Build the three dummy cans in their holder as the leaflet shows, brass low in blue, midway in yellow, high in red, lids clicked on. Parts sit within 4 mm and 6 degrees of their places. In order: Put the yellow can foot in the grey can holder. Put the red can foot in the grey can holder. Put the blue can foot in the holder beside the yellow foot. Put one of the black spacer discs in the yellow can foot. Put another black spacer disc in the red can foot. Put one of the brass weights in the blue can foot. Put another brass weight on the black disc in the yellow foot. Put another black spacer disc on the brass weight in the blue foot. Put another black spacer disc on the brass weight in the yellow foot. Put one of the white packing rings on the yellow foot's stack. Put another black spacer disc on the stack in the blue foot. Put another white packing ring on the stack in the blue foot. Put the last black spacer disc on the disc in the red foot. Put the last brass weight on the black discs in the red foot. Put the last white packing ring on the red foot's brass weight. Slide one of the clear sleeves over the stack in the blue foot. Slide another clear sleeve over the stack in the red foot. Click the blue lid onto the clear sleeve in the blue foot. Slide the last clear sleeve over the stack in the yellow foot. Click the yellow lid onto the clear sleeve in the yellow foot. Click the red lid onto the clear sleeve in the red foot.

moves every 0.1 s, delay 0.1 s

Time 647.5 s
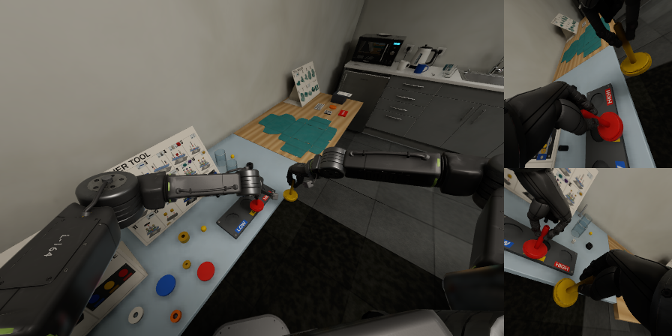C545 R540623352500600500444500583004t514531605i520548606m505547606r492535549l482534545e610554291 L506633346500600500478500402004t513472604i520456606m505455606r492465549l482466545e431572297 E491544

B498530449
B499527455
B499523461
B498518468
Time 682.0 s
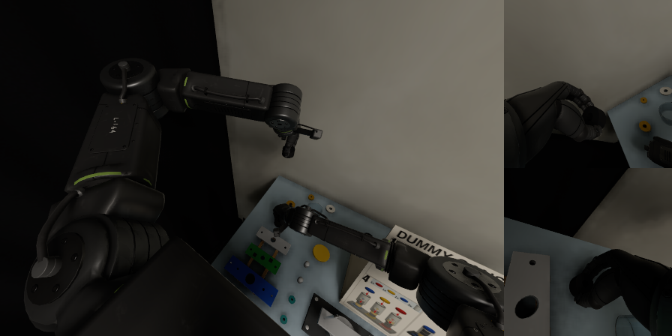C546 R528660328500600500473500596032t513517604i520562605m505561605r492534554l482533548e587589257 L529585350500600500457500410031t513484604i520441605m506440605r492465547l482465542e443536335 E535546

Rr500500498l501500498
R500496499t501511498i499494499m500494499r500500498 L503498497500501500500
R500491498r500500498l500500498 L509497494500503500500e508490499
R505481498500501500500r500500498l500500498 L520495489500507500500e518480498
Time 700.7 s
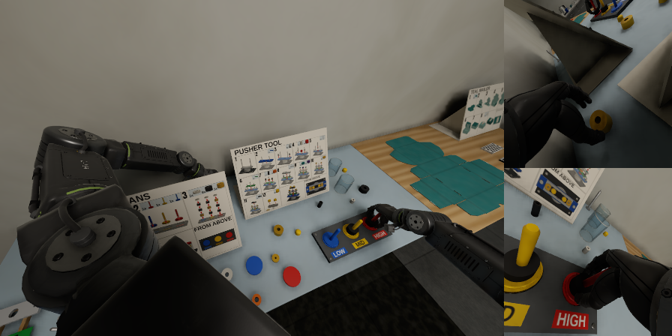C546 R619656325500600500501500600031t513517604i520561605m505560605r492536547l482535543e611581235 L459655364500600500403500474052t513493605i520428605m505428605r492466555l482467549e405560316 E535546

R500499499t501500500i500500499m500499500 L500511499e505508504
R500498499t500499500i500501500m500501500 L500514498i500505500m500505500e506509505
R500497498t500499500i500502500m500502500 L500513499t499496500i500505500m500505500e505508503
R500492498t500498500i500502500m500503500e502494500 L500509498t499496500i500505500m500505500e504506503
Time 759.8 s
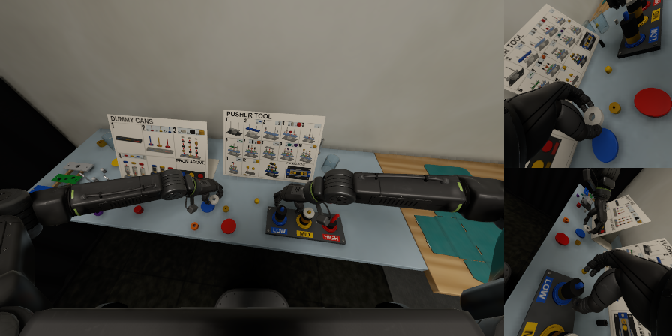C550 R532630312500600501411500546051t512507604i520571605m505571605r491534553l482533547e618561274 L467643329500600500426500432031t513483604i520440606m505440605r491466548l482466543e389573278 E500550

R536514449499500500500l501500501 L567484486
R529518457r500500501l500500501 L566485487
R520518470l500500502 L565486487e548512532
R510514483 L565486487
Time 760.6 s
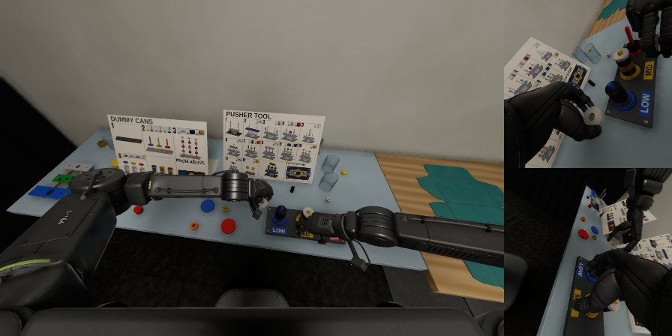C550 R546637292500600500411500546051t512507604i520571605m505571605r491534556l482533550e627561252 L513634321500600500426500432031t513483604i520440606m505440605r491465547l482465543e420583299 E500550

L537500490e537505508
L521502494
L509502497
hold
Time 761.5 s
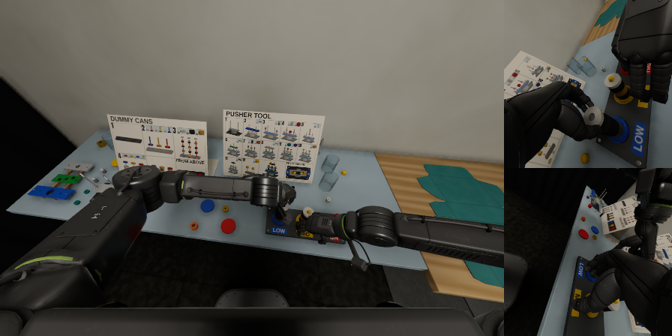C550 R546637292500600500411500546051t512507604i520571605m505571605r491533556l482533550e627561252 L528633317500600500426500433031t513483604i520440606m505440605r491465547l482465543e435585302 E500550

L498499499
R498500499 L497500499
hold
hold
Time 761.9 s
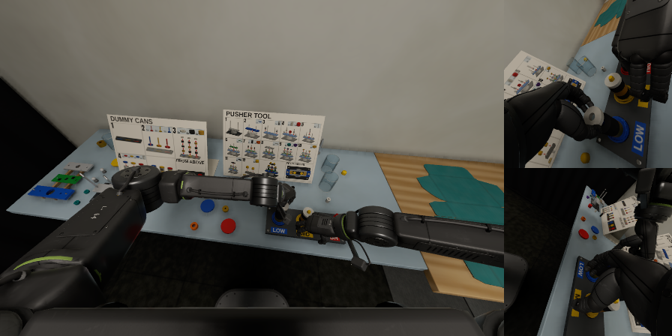C550 R546637292500600500411500546051t512507604i520571605m505571605r491533556l482533550e627561252 L528633318500600500426500433031t513483604i520439606m505440605r492464547l482465543e434585302 E500550

hold
L498502499
L498505499
L498511499
L498515499
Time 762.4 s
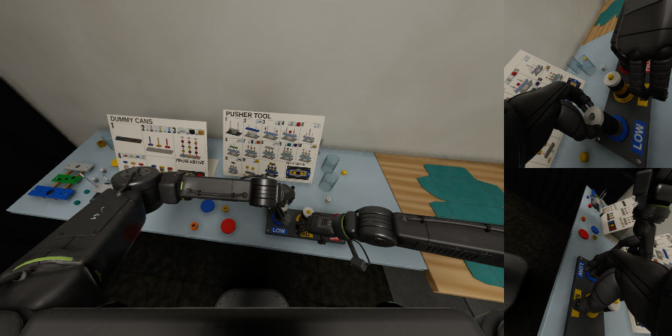C550 R546637292500600500411500546051t512507604i520571605m505571605r491533556l482533550e627561252 L527635318500600500426500433031t513483604i520439606m505440605r492464547l482465543e434586302 E500550

L498514499
L499511499
L499506499
hold
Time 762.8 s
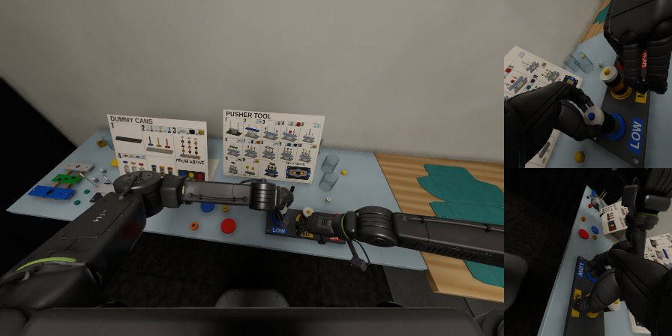C550 R546637292500600500411500546051t512507604i520571605m505571605r491533556l482533550e627561252 L527639318500600500426500433031t514483604i520439606m505440605r492464547l482465543e434588301 E500550

hold
Lt500489498i499506499m500504499
L499499499t500497500i500502500m500501500
L499498499t500502500i500499500m500499500
L499496499t500502500i500498500m500498500
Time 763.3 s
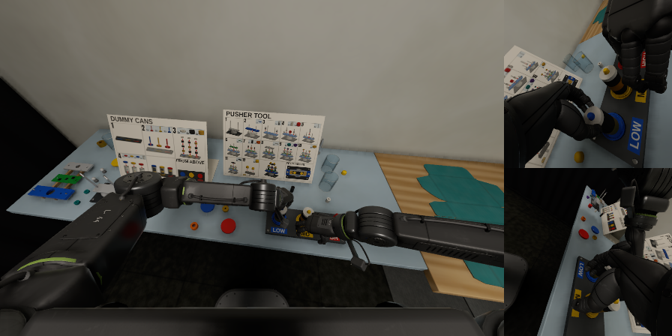C550 R546637292500600500411500546051t512507604i520571605m505571605r491533556l482533550e627561252 L527640317500600500426500432029t514482605i520440606m505441605r492464546l482465543e434589301 E500550

L499492499t500503500i500497500m500497500
L498486499t500503500i500497500m500497500
L494475497500504500500t500506500i500494500m500494500r500500501l500501501
L488464495500509500500t499508500i500491500m500491500r500501503l500501503
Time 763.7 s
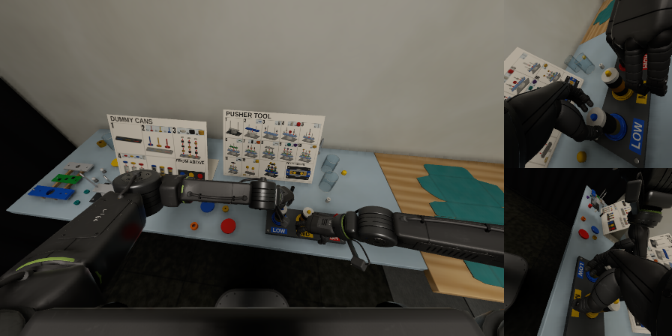C550 R546637292500600500411500546051t512507604i520571605m505571605r491533556l482533550e627561252 L527636317500600500426500433037t514486605i520436606m505437605r492464546l482465543e434588301 E500550

L476458490500514500500t499506500r500503504e471468506
R498499499 L463458485500518500500r500502505l501502503
L452461480500521500500l501502503
L447466478499522500500
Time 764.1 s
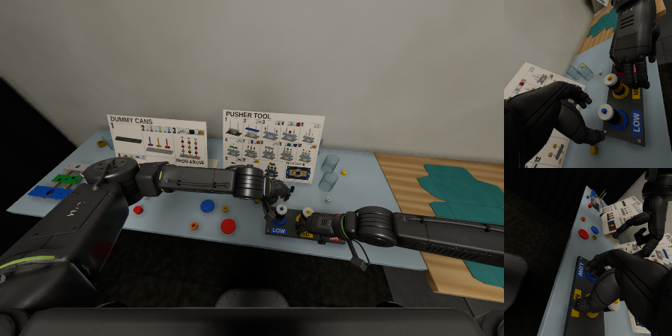C550 R546637292500600500411500546051t512507604i520571605m505571605r491533556l482533550e627561252 L518623314500600501416501446052t513493605i520428606m505429605r492467551l482467547e425579303 E500550

L447472478499521500500r500500502
L451479479499518500500m501500500l500500501
L463489484499512501500i500501500r500500502
L476498489l500499501
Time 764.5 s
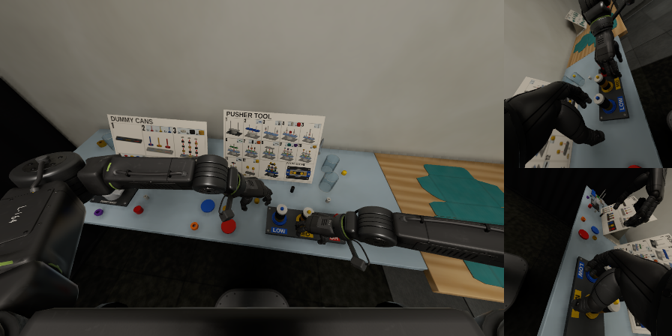C550 R546637292500600500411500546051t512507604i520571605m505571605r491533556l482533550e627561252 L502614307501600501406501467052t513493605i520428606m505429605r492467554l482468549e406569296 E500550

L487503494
Lr500500501
hold
hold
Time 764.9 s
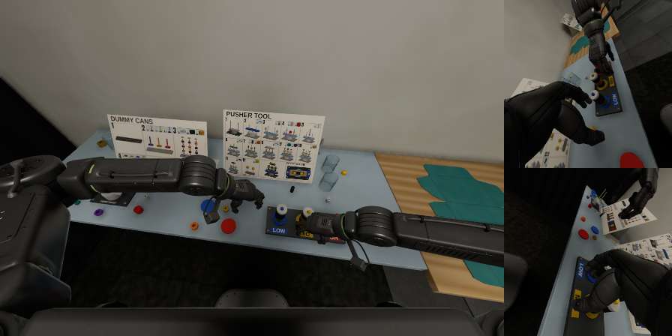C550 R546637292500600500411500546051t512507604i520571605m505571605r491533556l482533550e627561252 L497615306500600500405500470052t513493605i520429606m506429605r492467555l482467550e400568292 E500550

hold
B500501500
B501505499
B503510498
B504516496
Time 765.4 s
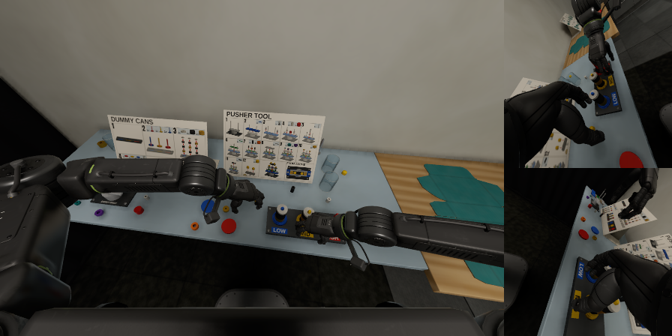C550 R545637292500600500411500546051t512507604i520571605m505571605r491533556l482533550e627561253 L497615306499600500405499470052t513493605i520429606m506429605r492467555l482467550e400568292 E500550

B505521495
B506526495
B508531494
B509536492
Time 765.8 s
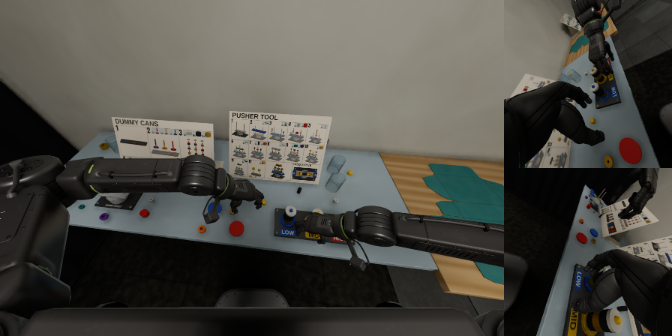C550 R545637292500600500411500546051t512507604i520571605m505571605r491533556l482533550e628561253 L497615306500600500405500470052t513493605i520429606m506429605r492467555l482467550e401567292 E500550

B510541491
B511545491
B512549490
B513553489
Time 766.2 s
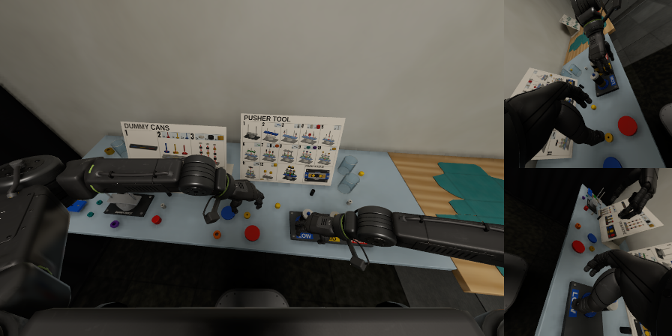C550 R545637292500600500411500546051t512507604i520571605m505571605r491533556l482533550e629561253 L497615306500600500405500470052t513493605i520429606m506429605r492467555l482467550e402567291 E500550

B514557488
B515560487
B516563487
B516565486
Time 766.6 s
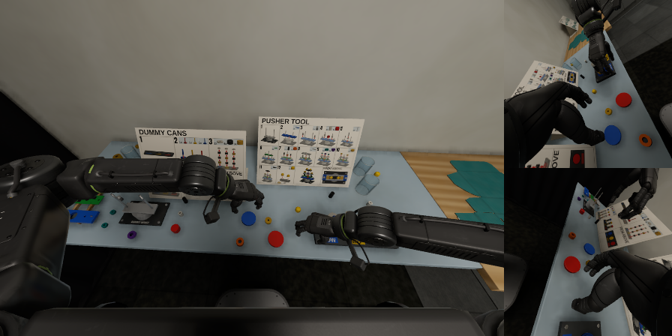C550 R546637292500600500411500546051t512507604i520571605m505571605r491533556l482533550e630561253 L497615306500600500405500470052t513493605i520429606m506429605r492467555l482467550e403568291 E500550

B517567486
B517569485
B517570485
B518571485
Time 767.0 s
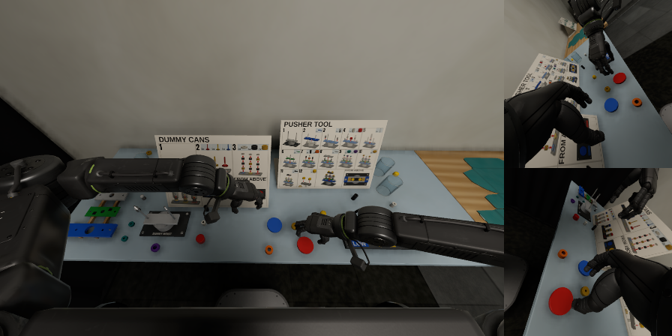C550 R546637292500600500411500546051t512507604i520571605m505571605r491533556l482533550e631561253 L497615306500600500405500470052t513493605i520429606m506429605r492467555l482467550e403568291 E500550

B518572485
B518572485
B518572485
B518571485
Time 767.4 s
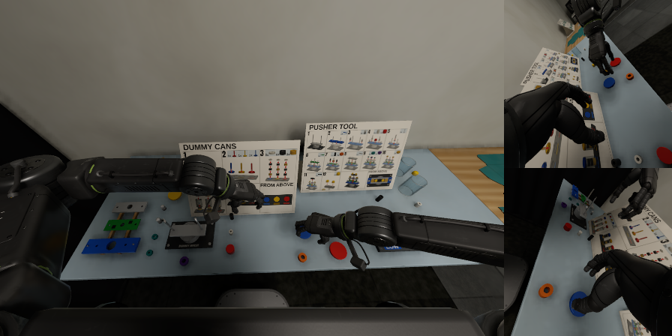C550 R546637292500600500411500546051t512507604i520571605m505571605r491533556l482533550e631561252 L497615306500600500405500470052t513493605i520429606m506429605r492467555l482467550e404568291 E500550

B518569485
B517568486
B516566486
B516564486
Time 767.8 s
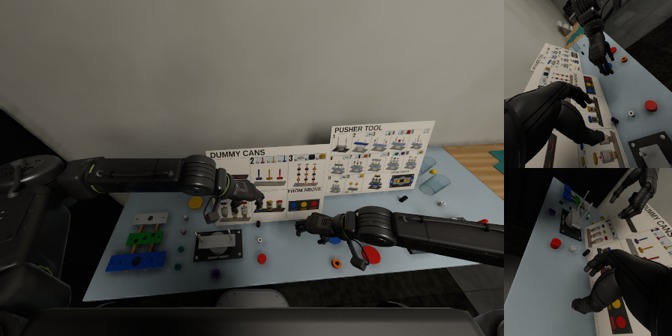C550 R546637292500600500411500546051t512507604i520571605m505571605r491533556l482533550e631561252 L497615305500600500405500470052t513493605i520429606m506429605r492467555l482467550e404567291 E500550

B516561487
B515558488
B513555489
B512552489
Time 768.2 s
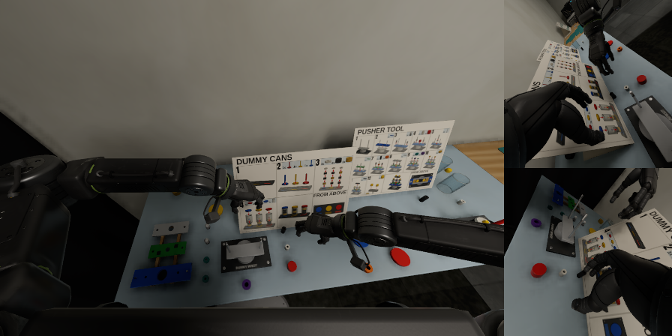C550 R546637292500600500411500546051t512507604i520571605m505571605r491533556l482533550e631561252 L497615305500600500405500470052t513493605i520429606m506429605r492467555l482467550e403567291 E500550

B512547490
B511543491
B509538492
B508534493
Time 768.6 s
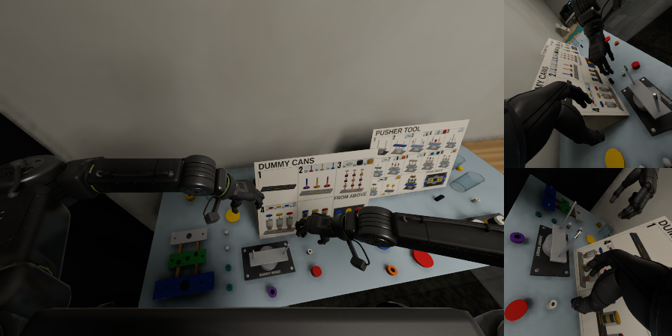C550 R546637292500600500411500546051t512507604i520571605m505571605r491533556l482533550e630561252 L497615305500600500405500470052t513493605i520429606m506429605r492467555l482467550e403567292 E500550

B507529494
B506524495
B504518496
B503513497
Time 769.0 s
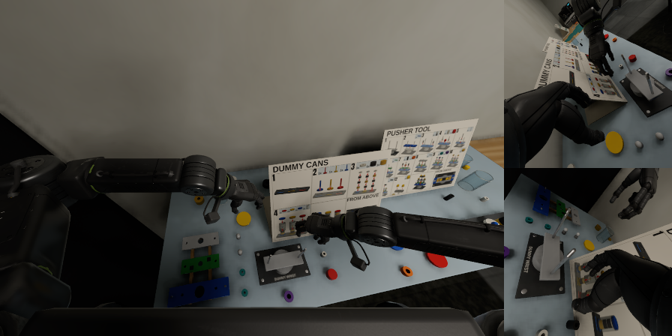C550 R546637292500600500411500546051t512507604i520571605m505571605r491533556l482533550e629561252 L497615305500600500405500470052t513493605i520429606m506429605r492467555l482467550e402567292 E500550

B502507498
hold
hold
hold
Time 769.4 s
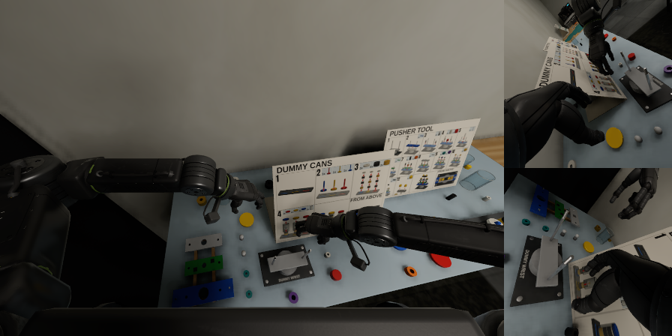C550 R546637292500600500411500546051t512507604i520571605m505571605r491533556l482533550e628561252 L497615305500600500405500470052t513493605i520429606m506429605r492467555l482467550e401567292 E500550

hold
hold
L498499504
L497499511
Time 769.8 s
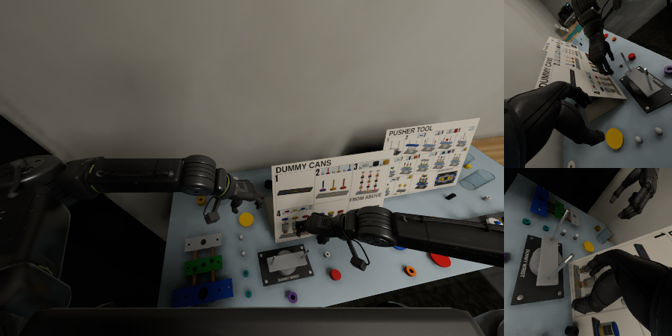C550 R546637292500600500411500546051t512507604i520571605m505571605r491533556l482533550e627561252 L497615306500600500405500470052t513493605i520429606m506429605r492467555l482467550e400568292 E500550

L495506524
L493515538
L492524550501498499500
L493529557502497499500
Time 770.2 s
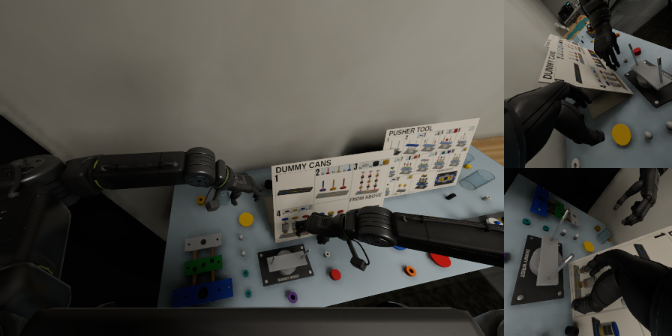C550 R546637292500600500411500546051t512507604i520571605m505571605r491533556l482533550e627561253 L495618315500600499405500470052t513493605i520429606m506429605r492467555l482467550e400568293 E500550

L497533559503496498500
L504535557
L513534550502497499500e532515516
L521531542501498500500e538513518
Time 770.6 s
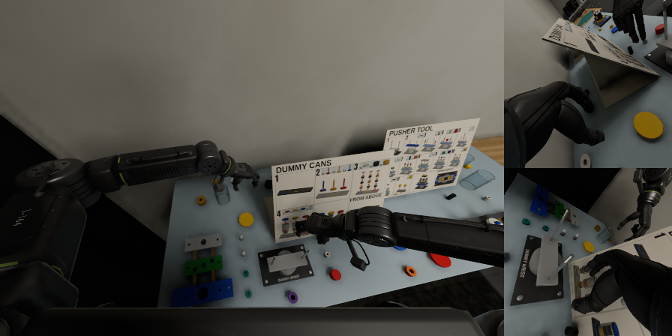C550 R546637292500600500411500546051t512507604i520571605m505571605r491533556l482533550e627561252 L496629335502600501406502466052t513493605i520429606m506429605r492467555l482467550e406572295 E500550

L528529535500499501500
L533528530
L536527527500500501500
L537527526
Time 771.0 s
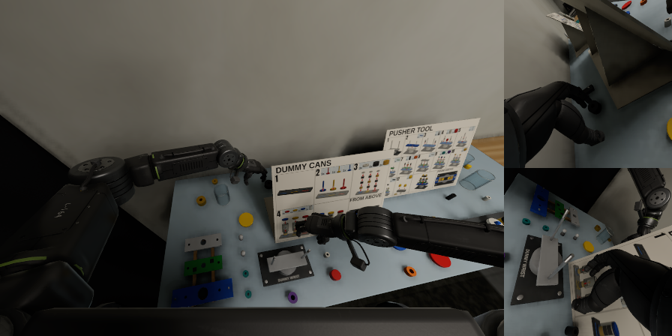C550 R546637291500600500411500546051t512507604i520571605m505571605r491533556l482533550e627561252 L505639348501600500406500466052t513493605i520429606m506429605r492467555l482467550e420577301 E500550

L537527525
L534527523
L525524516
L514520508
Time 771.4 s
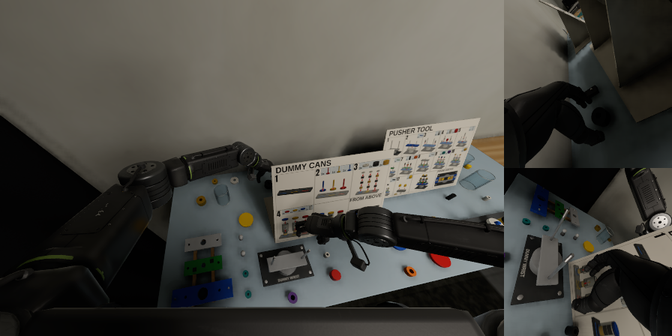C550 R546637291500600500411500546051t512507604i520571605m505571605r491533556l482533550e627561252 L517649356500600499406500466052t513493605i520429606m506429605r492467555l482467550e439583304 E500550

L505513502
hold
hold
hold
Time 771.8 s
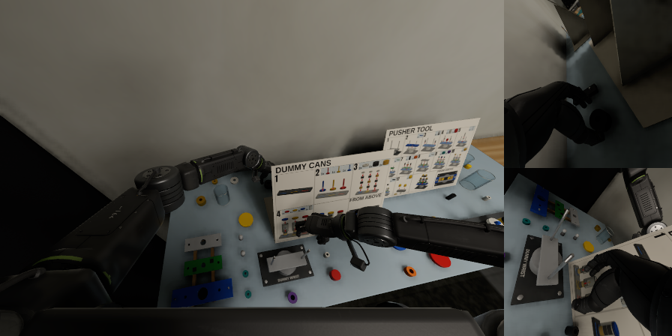C550 R546637291500600500411500546051t512507604i520571605m505571605r491533556l482533550e627561252 L520653358500600500406500465052t513493605i520429606m506429605r492467555l482467550e446586303 E500550

hold
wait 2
L499505498t500495500i500504500m500505500
L499510498
L500513498t500495500i500504500m500505500
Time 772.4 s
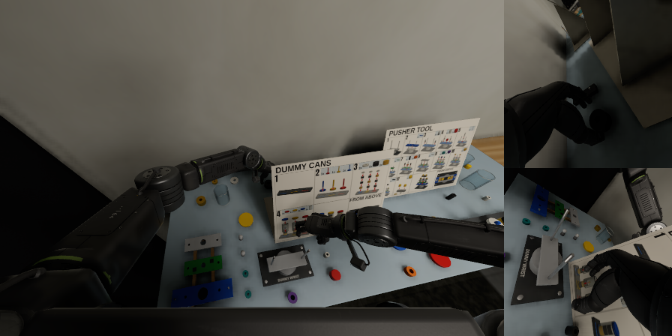C550 R546637291500600500411500546051t512507604i520571605m505571605r491533556l482533550e627561252 L520654358500600500406500465050t513492605i520430606m506430605r492467555l482467550e446587303 E500550

L500512499t500496500i500505500m500505500
L500508499t500496500i500506500m500505500
L499505499t500496500i500506500m500505500
Lt500496500i500507500m500505500
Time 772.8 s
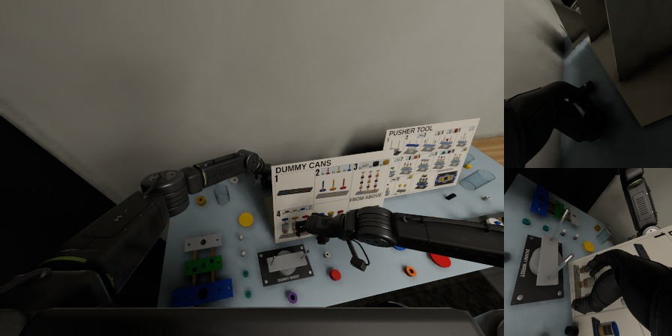C550 R546637291500600500411500546051t512507604i520571605m505571605r491533556l482533550e627561252 L520658358500600500406500465037t513486605i520436606m506437605r492467555l482467550e449589301 E500550

Lt500501500i500507500m500505500
L499500498t500496499i500503499m500501499
Lt501489498i499503498m500502498r500499498l500500499
Lt501482497i499505498m499504498r500500497l500500498
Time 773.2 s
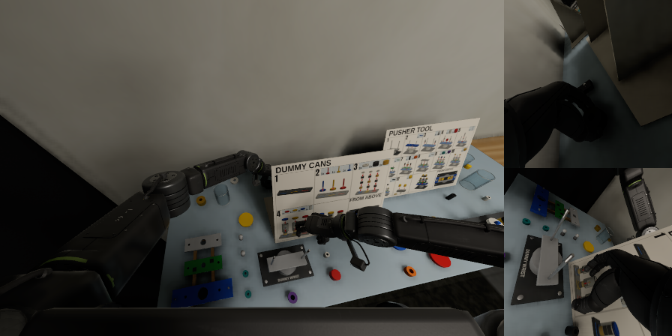C550 R546637292500600500411500546051t512507604i520571605m505571605r491533556l482533550e627561252 L520659358500600500406500465033t513487605i520441606m506441605r492467555l482467550e449589301 E500550

L499498499i499507498m499506498l501500498
L499493499i499509498m500507498r500500498l501500498
L498487498r500500498l501500498
L491477497500497500500r500500498l500500498e480485507
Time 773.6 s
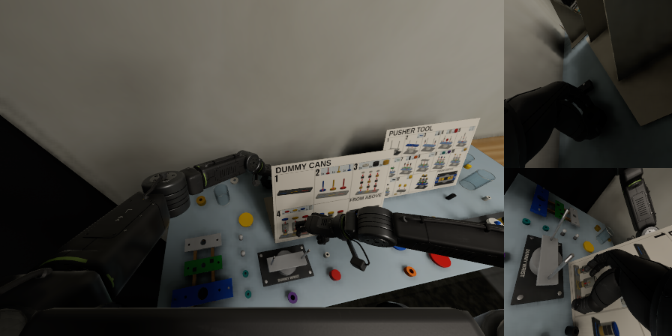C550 R546637291500600500411500546051t512507604i520571605m505571605r491533556l482533550e627561252 L520658358500600500406500465031t512484604i520440605m505440605r492466552l483467548e449589301 E500550

R498498499 L481470495499494500500r500500498l500500498
R495493499500501500500 L470468494499489500500
R489488501500502500500 L461470492498485500500t502485497r500500498l500499498
R473482504500504500500 L456471491497481500500
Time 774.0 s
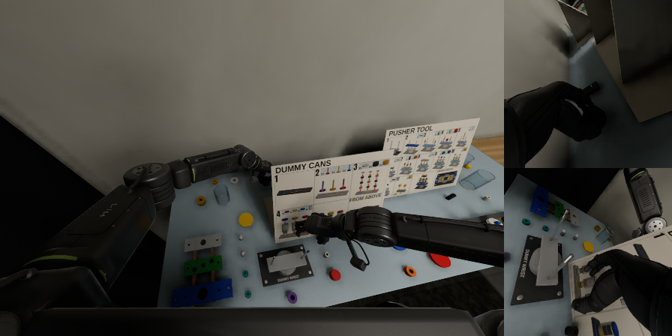C550 R545637291500600500411500546051t512507604i520571605m505571605r491533556l482533550e627561252 L515650357500600500409500460031t512484604i520440605m506440605r492467550l482467545e438584304 E500550

R457480508500505500500 L456471492497480500500
R443481511500507500500 L457469493496479500500r500499499l500499499
R435484513500508500500 L459466495497478500500e461479492
R431487513501508500500 L461463496497477500500
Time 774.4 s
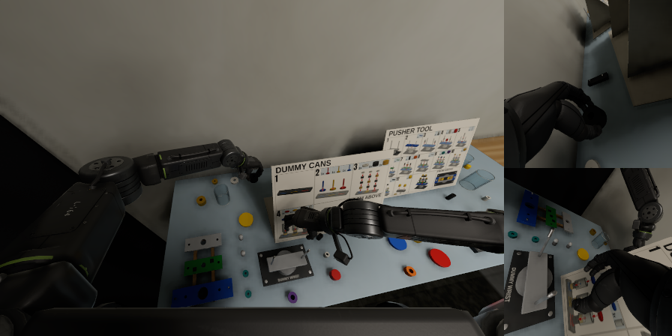C550 R533631294500600499414500551051t512507604i520571605m505571605r491533556l482533550e622564265 L501640355500600497420498440031t513484604i520440605m506440605r492466548l482466544e422577302 E500550

R429489513501508500500e440524569 L463461497497477500500
R428491512501508500500e433521563 L464459497497477499500m499506499r499499499
R428492513501508500500e428518555 L465459497498477499500
R429493512501508500500e426516545 L464460498499477500500
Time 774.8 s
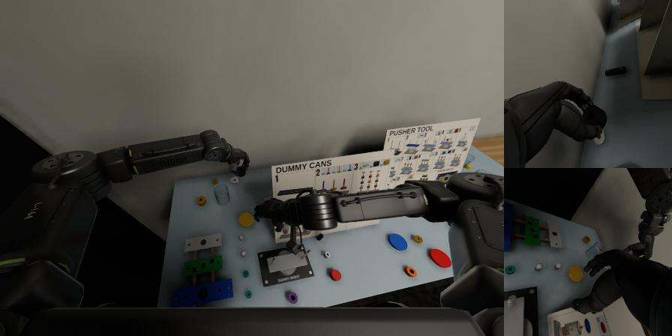C550 R510627299501600499419501559051t512507604i520571605m505571605r491533556l482533550e603572288 L488627353502600494439497421031t513484604i520440605m505440605r492465548l482465543e410570298 E500550

R429494513501508501500e425513536 L463462498500477501500
R430494513501508501500e424502531 L459464498500477501500
R430494514501508500500e423484529 L456466498501477501500
R431493516501508500500e423479522 L451467497501477502500
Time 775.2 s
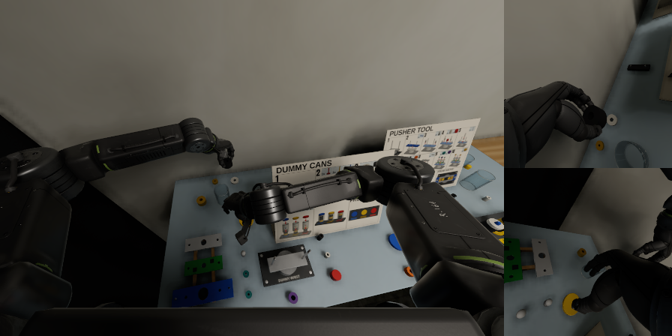C550 R486625304500600499425501566051t512507604i520571605m505571605r491533556l482533550e578577302 L476615353504600495463496407031t513484604i520440605m505441605r491465547l482465543e401564293 E500550

R432494519501508500500e427483513 L449467496502477502500
R434494523501508501500e432492504 L450463492502477503500
R438493528501508501500e438501497 L454456489502477503500e480472479
R449494537501508501500 L460451486501478503500e484460481
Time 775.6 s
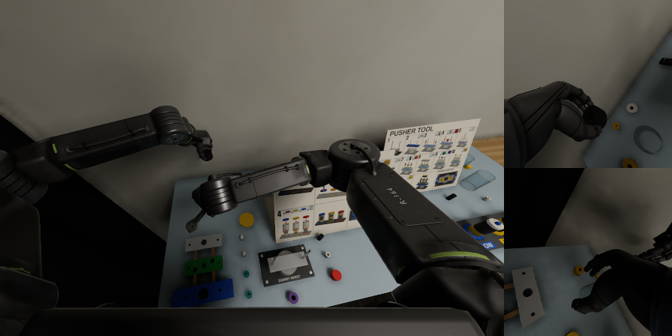C550 R462623311501600499432501573051t512507604i520571605m505571605r491533556l482533550e552571308 L459603352503600498489498401031t513484604i520440605m505441605r491465547l482465543e392558286 E500550

R463497544501507501500 L467450484501480503500e487457482
R480508548501507501500 L475457485501485503500e491463484
R494521547501507501500e485515492 L482468488500490502500e494472487
R502540538501507500500e490531488 L489484493e497482491
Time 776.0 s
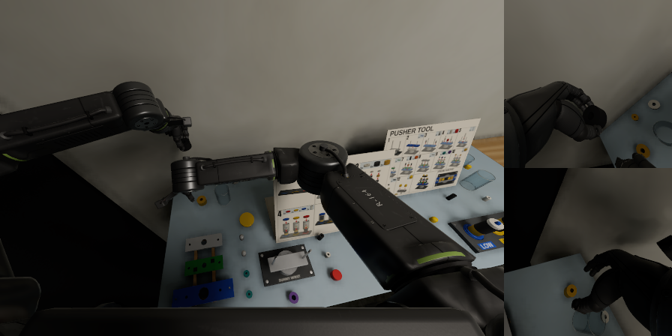C550 R447622324501600499439501579051t512507604i520571605m505571605r491533556l482533550e537571306 L446587347501600501513500401031t513484604i520440605m505441605r491465547l482465543e387545279 E500550

R504555528501507500500e490541483 L495495497e499490496
R504564518501507500500e488546478 L499501498
R503563510501507500500e487543475
R504552504502505500500 L501500498t500485497m501506498r500499500
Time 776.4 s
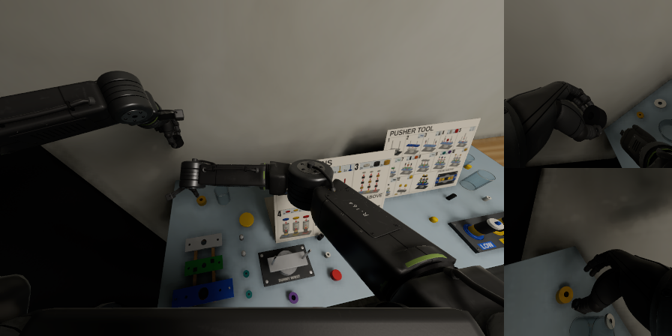C550 R446638335501600498446502584051t512507604i520571605m505571605r491533556l482533550e533583301 L443584346500600500517500401031t513484604i520440605m505441605r491465547l482465543e386540276 E500550

R504537501
R504521500
hold
hold
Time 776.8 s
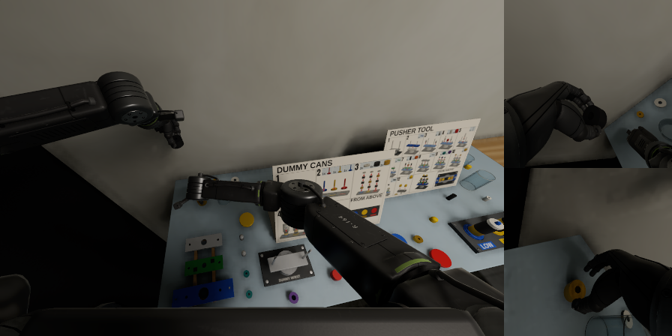C550 R447652337501600500450501586051t512507604i520571605m505571605r491533556l482533550e530591296 L443584346500600500517500401031t512484604i520440605m506441605r491464547l482465543e386540277 E500550

L501499499
hold
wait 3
R503499499 L503499498
R504499499 Lt502485497
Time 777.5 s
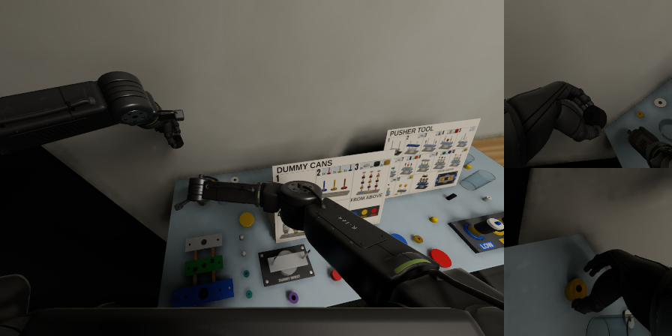C550 R447653337501600500450500586051t512507604i520571605m505571605r491533556l482533550e530592296 L443584346500600500517500401031t512484604i520440605m506440605r491464547l482465543e386540277 E500550

L503499498
hold
L502499499
hold
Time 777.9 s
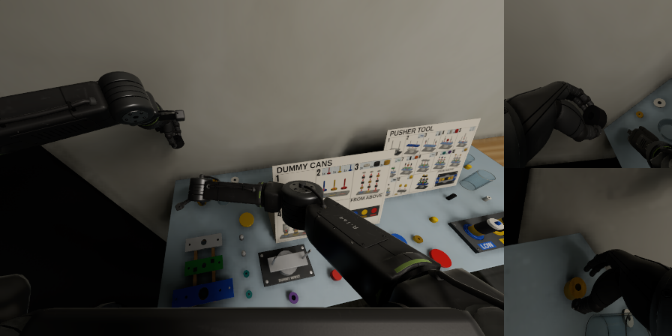C550 R448653337501600500450500586051t512507604i520571605m505571605r491533556l482533550e531592296 L443584346500600500517500401031t513484604i520440605m506441605r491464547l482465543e386540277 E500550

hold
R501506499t500504500i500496500m500496500
R501512499t500505500i500495500m500495500
R501515498t500505500i500495500m500495500
R501513498t500505500i500495500m501495500
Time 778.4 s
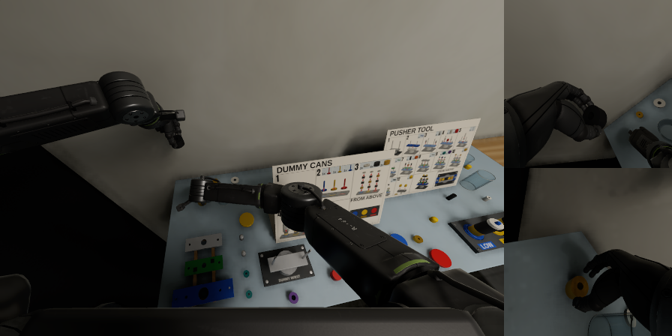C550 R448656337501600500450500586044t512511604i520567605m505568605r491533556l482533550e530593295 L444584346500600500517500401031t513484604i520440605m506441605r491464547l482465543e386540277 E500550

R501509498t500504500i500495500m501495500
Rt500504500i500495500m500495500
R501502499t500504500i500495500m500495500
Rt500504500i499500500m500497500
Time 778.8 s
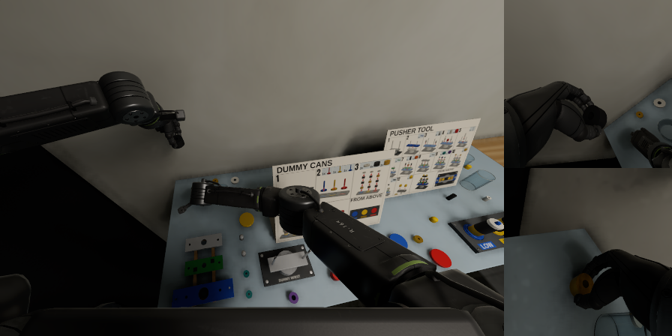C550 R448659337501600500450500586034t512515604i520562605m505562606r491533556l482533550e529594294 L444584346500600500517500401031t513484604i520440605m506441605r491464547l482465543e386540277 E500550

Rt501504499i499498499m500498499r500500499
Rt501510498i499495499m500496498r500500498l500500498
Rt501515497i499492499m500493498r500500497l501500498
Rl501500498 Lt503485497
Rt502515497i499492498m499492498r500500498l501501498
Rr500500498
